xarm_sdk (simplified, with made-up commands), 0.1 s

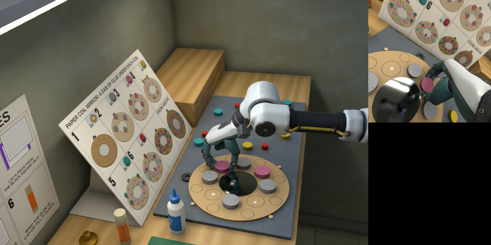R 475 -345 31, -3 1 -100, 95 -31 -3, 34, tips 15 21 124, 24 69 125, 6 70 125, -10 42 56, -22 42 51. Base. Camera 465 486 684, 10 -84 -53, -99 -8 -7
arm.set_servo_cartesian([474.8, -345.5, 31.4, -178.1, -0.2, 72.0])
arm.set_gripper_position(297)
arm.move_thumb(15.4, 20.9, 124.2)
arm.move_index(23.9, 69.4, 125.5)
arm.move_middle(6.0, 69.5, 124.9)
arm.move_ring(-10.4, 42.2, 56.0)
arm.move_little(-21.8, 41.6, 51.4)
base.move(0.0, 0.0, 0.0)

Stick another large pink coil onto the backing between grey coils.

arm.set_servo_cartesian([474.6, -345.6, 30.2, -178.1, -0.2, 71.9])
arm.set_gripper_position(315)
arm.move_thumb(15.3, 18.7, 124.3)
arm.move_index(23.9, 71.4, 125.4)
arm.move_middle(6.0, 71.6, 124.8)
arm.move_ring(-10.6, 42.5, 55.6)
arm.move_little(-21.1, 40.6, 52.2)
base.move(0.0, 0.1, 0.0)
